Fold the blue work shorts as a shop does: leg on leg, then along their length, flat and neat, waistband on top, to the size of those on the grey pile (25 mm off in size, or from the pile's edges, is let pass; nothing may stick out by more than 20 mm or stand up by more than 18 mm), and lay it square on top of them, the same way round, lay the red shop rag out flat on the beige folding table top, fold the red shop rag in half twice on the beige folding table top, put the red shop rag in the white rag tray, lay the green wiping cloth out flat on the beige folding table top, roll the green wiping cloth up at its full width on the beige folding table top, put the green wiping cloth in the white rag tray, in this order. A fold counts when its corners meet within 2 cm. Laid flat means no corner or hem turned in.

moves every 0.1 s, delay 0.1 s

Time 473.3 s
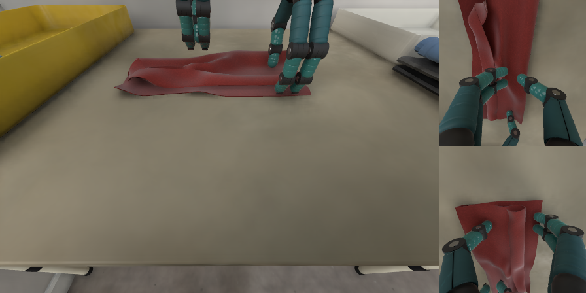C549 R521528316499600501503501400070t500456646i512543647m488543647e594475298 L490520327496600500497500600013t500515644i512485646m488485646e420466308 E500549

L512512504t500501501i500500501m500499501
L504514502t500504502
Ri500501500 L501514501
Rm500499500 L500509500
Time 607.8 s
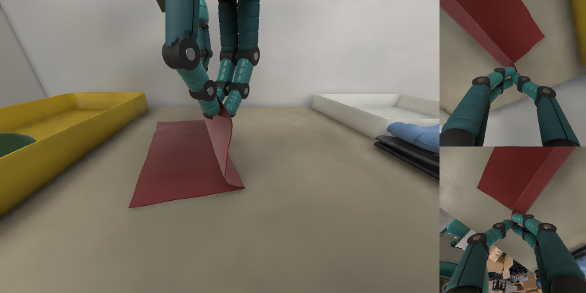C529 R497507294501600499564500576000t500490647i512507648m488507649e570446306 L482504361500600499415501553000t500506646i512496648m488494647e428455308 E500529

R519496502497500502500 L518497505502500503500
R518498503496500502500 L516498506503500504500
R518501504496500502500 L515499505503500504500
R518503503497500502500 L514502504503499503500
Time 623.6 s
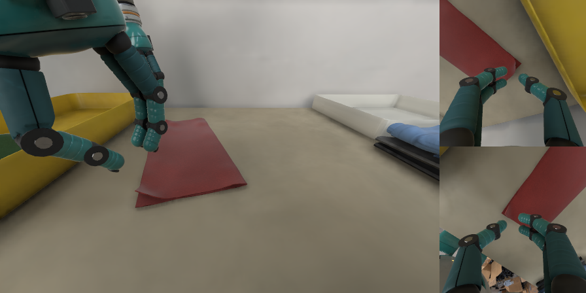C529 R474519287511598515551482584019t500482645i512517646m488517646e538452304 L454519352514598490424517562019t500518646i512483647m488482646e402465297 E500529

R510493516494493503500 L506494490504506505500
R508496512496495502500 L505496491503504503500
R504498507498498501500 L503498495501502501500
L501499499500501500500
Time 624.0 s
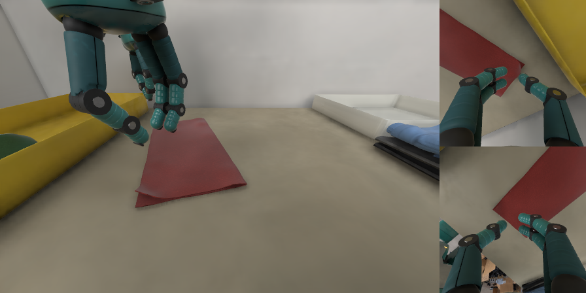C529 R479516293505600506542492590019t500482645i512517646m488517646e549453305 L456517348506600496428507569019t500518646i512483647m488482646e401462296 E500529

L500500500
hold
hold
R500503501t500505500i500495500m500496500 L504503499500498501500t500495500i500505500m500505500
R500507501499501501500 L509507499500496501500
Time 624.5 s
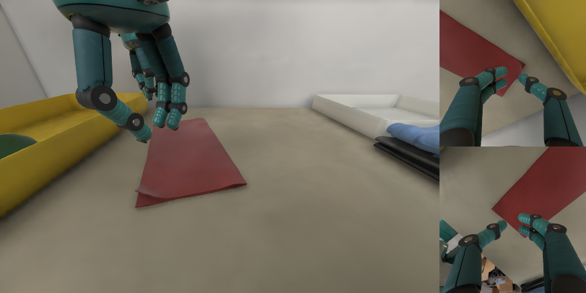C529 R479516294505600506542493590019t500482645i512517646m488517646e549453306 L457516348506600496429507570019t500518646i512483647m488482646e401462296 E500529

R499511500498502501500m500496500 L512511499501494502500t500495500i500505500
R499514499498503502500t500501500i500499500m500500501e501506501 L512514499501492502500t500498499i500502499m500501499
R498516498499503502500t500504499i500497499m500497499 L510515498501491502500t500494498i500505499m500504499
R498515497499503502500t500501500i500498500m500497500 L508516498501490503500t500498499i500502499m500501499
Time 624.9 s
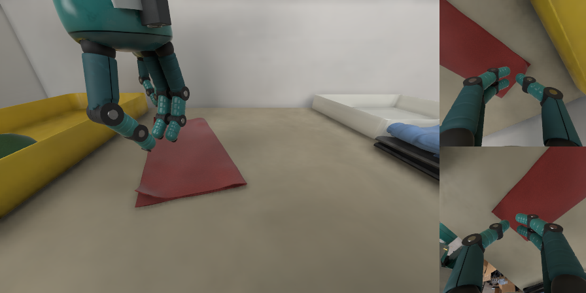C529 R478521294504600503545495589010t500486645i512513646m488514646e550456306 L461521347504600497423505563009t500513645i512488647m488487646e404465298 E500529

R497515496498504502500t500504499i500497499m500496499 L506516499502490503500t500494498i500505499m500504499
R497516496498504502500t500500501i500500501m500499501 L502517499501491502500t500491497i500507498m500507498e503504500
R496516495t500504499i500498499m500498499 L497516501501494501500i500507498m500507498
R496515493t500499501i500501501m500500501 L493516504t500505502i500496501m500498501
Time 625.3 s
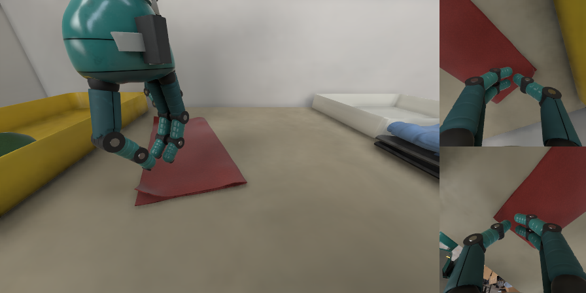C529 R476526295501600501550499587005t500489645i512511646m488511646e549458309 L463526349500600499414500552000t500507643i512492645m488491645e405465302 E500529

R496513492499500500500 L490514506i500494502
R496508493 L489508507500500500500m500495502
R496505494 L490505506
R497503495t500499500 L492502504
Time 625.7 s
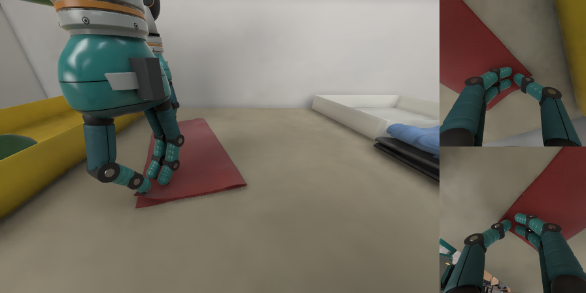C529 R475533289501600500550500587006t500489646i512512647m488511647e548464306 L459534349500600500413500550005t500511645i512490646m488490646e405470298 E500529

L495500503
R500501499
hold
hold
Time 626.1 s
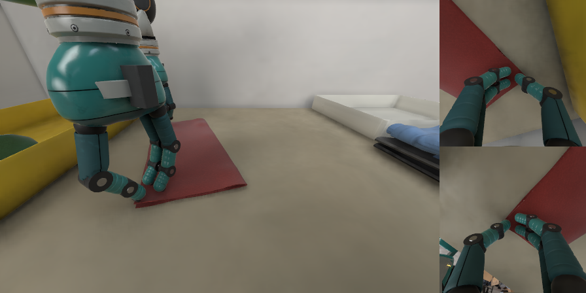C529 R475534288501600500550500587007t500488646i512512647m488511647e546465306 L457535350500600500413500550006t500512645i512489647m488489646e404470298 E500529

hold
L500501500
R500501500 L500502500
R500502500 L500503500
R500503500 L500503500
L500503500
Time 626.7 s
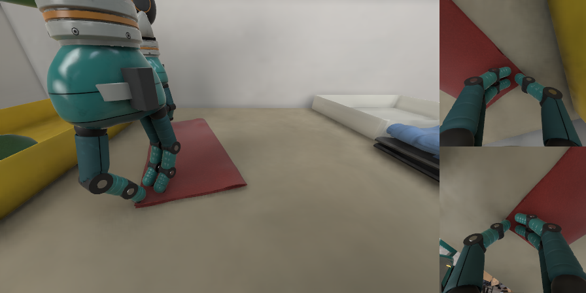C529 R475535288501600500550500587007t500488646i512512647m488511647e546465306 L457535350500600500413500550006t500512645i512489646m488489646e404471298 E500529

R500502500
R500503500m500500499
Ri500499500 Lm500500501
R500502500
Rm500501500 Lt500501501i500499501
Lm500499501
hold
R500501500i500501500 L499502500i500498501
R500496500m500501501 L499498499
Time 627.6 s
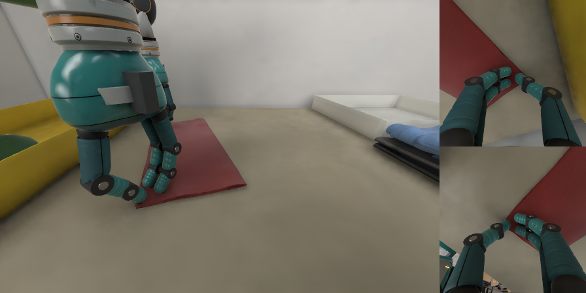C529 R475535288501600500550499587006t500488646i512511646m488511646e546465306 L457535350500600500413500550006t500512646i512489647m488489647e404471298 E500529

R500490500 L499492499m500498500
R500486500 L500487500m500499500
R500487500m500499500 L500487500i500500499
R500493500 L500492500m500501500
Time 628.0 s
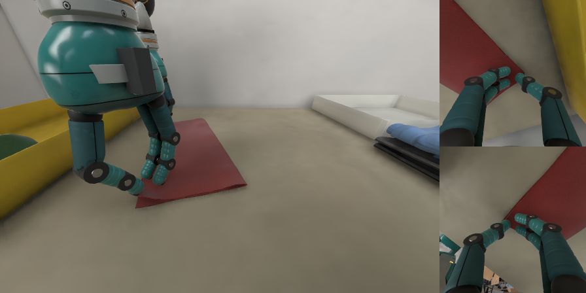C529 R475531288501600500550500587007t500488646i512512646m488512647e547463306 L457531350500600500413500550008t500513646i512488647m488488647e404469298 E500529

R500498500 Lt500499500
hold
hold
R500499501500496500500t500492500i500508500m500508500 L500499500t500508500i500492501m500492500
R500498502500492500500t500483500i500516500m500517500 L501498500500501500500t500517500i500484501m500483500
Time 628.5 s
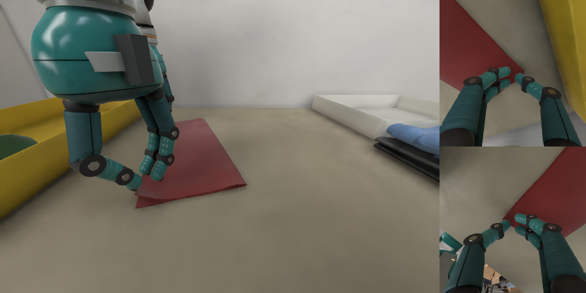C529 R475530288501600500550500587007t500488646i512512646m488511647e547462306 L457530350500600500413500550007t500512646i512488646m488489647e404468298 E500529

R501496503500489500500t500483500i500517500m500517500 L501496500500502499500t500517499i500484500m500483499
R501495503500486500500i500512500 L501495499500503499500m500488500
R501494504500483501500 L500495499500503500500
R502494505500482500500 L500495500500503500500t500502500
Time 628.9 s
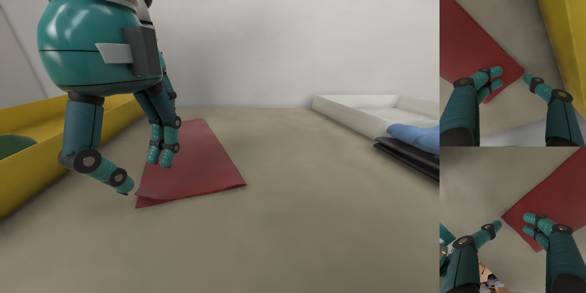C529 R475528289501600500535500594039t500471646i512527647m488527647e547461306 L457528350500600500415500552038t500528645i512473647m488473646e404468298 E500529

R503494505500482500500 L501494499500503500500m500499500
R502494505500482500500 L501494498500503500500
R502495504500481500500 L501494498500503500500
R502495504500481500500 L501494498499503500500
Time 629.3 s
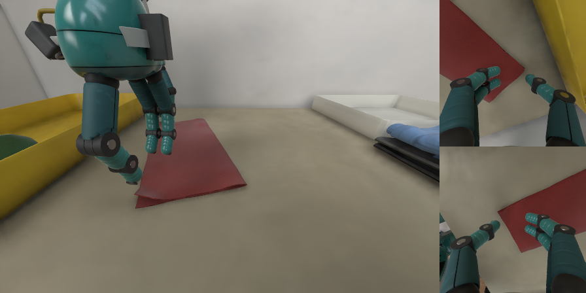C529 R476525291500600500508500600042t500470646i512529647m488529647e549460306 L458526349500600500417500556042t500530645i512471646m488471647e403467298 E500529

R502496505500482500500 L501495498499503500500
R502496505500482500500 L501496498500503500500
R502496505500482500500 L500496498500503500500
R502496505500482500500e503495500 L500496498500503500500
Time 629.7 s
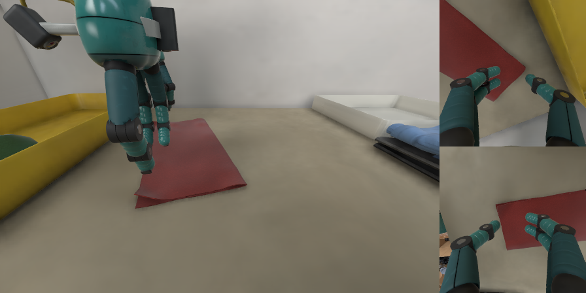C529 R477523293500600500479500598042t500470646i512529647m488529647e551460306 L458523348500600499420501560042t500530645i512471646m488471647e403466297 E500529

R503496505500482500500 L501496498500503500500
R503497505500481500500 L501497498500503500500
R502497505500481500500 L501497498500503500500
R502497506500482500500 L501497497500504500500
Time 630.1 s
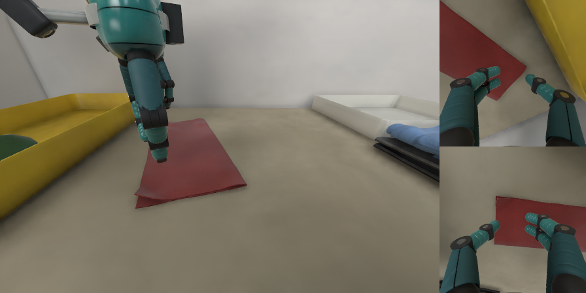C529 R478522295500600500452500588042t500470646i512529647m488529647e552458306 L459522348500600499423501563042t500530645i512471646m488471647e403465297 E500529

R502498506500482500500 L501498497500504500500
R503498506500482500500 L501498498500503500500
R503498507500482500500 L501498498500503500500
R502498507500482500500 L501497497500504500500
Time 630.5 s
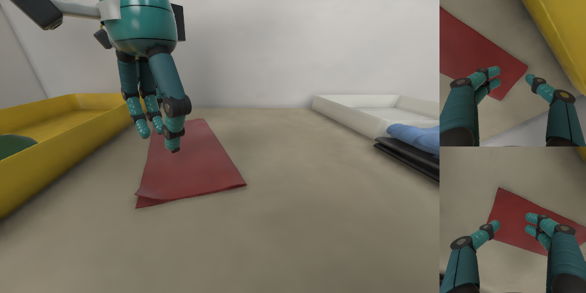C529 R479520298500600500430500571042t500470646i512529647m488529647e554458306 L459521346500600499426501568042t500530645i512471646m488471647e403464297 E500529

R502498507500481500500 L501497496500504500500
R503498507500481500500 L501498496500503500500
R504498507500482500500 L502498496500503500500
R504497508501482500500 L502498496500503500500
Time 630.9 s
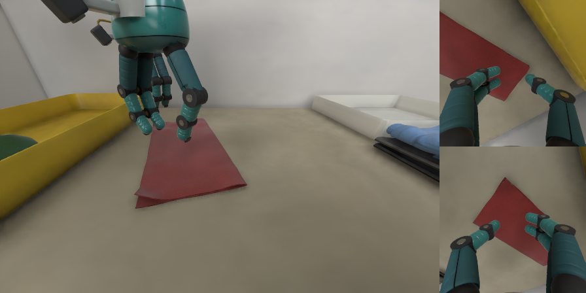C529 R480520301500600500412500548042t500470646i512529647m488529647e555459306 L459520345500600500430500571042t500530645i512471646m488471647e402464297 E500529

R503497508501482500500e503496500 L502498496500503500500
R503498508500482500500 L502498496500504500500
R503499508500481500500 L501498496500504500500
R503498507500481500500 L501498495500503500500
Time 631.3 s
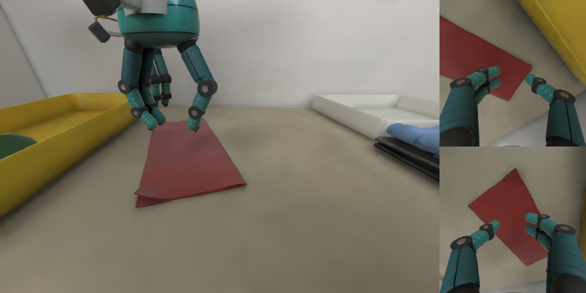C529 R482518305499600500402499522042t500470646i512529647m488529647e557458306 L460519343500600500434500575042t500530645i512471646m488471647e402464297 E500529

R503498507500482500500 L502499495500503500500
R503499507500482500500 L502499495499504500500
R503500507500482500500 L501499495499504500500
R503499508500482500500 L501499495500503500500
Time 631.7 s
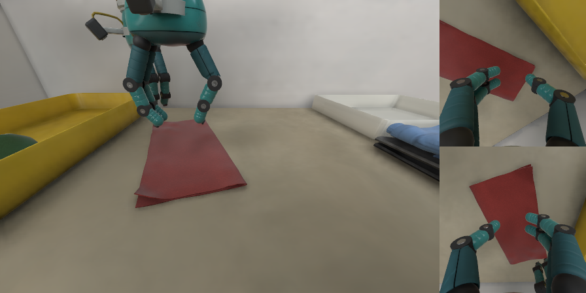C529 R483518308499600500400499493042t500470646i512529647m488529647e558458306 L461518341500600499438501579042t500530645i512471646m488471647e401463296 E500529

R503499508500482500500 L501500495500503500500
R503499507501481500500e502497500 L501500495500504500500
R502500507501481500500 L502500495500504500500
R502500507500482500500 L502500494500504500500
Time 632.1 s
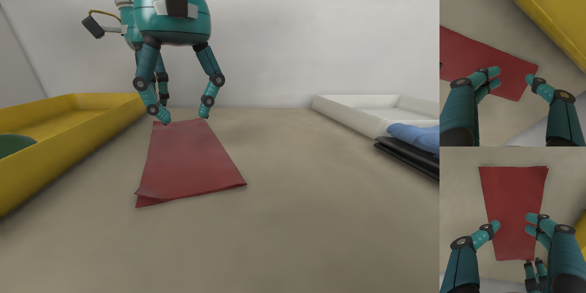C529 R485517311499600500406499465042t500470646i512529647m488529647e559458306 L462518339500600499443501582042t500530645i512471646m488471647e400463296 E500529

R503501507500482500500 L502501494500504500500
R503501507500482500500 L502502494500504500500e498497499
R503501507500482500500 L502501494500504500500
R503501507500482500500 L502500494500504500500
